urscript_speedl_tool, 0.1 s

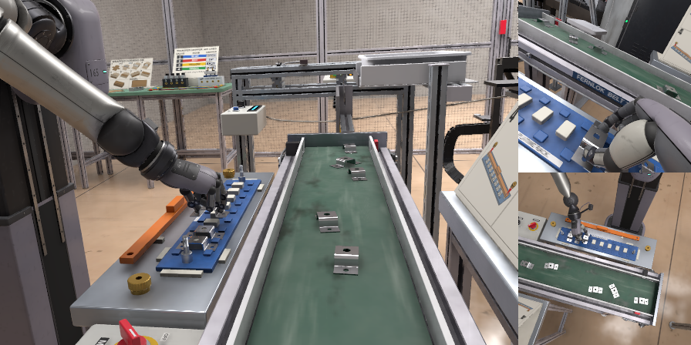R -100 254 722, 8 89 45, 99 0 -17, 16, tips 13 20 104, 12 58 105, 6 38 53, -8 36 47. Base. Camera 1138, -1 26 96, 100 5 0

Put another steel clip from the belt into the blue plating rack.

speedl(in_tool([0.000, 0.000, 0.000, 0.00, 0.00, 0.00]), a=5)
rq_move(253)
set_thumb([0.000, 0.000, 0.000])
set_index([0.000, 0.000, 0.000])
set_middle([0.000, -0.010, 0.010])
set_ring([0.000, 0.000, 0.000])
set_base([0.000, 0.000, 0.00])
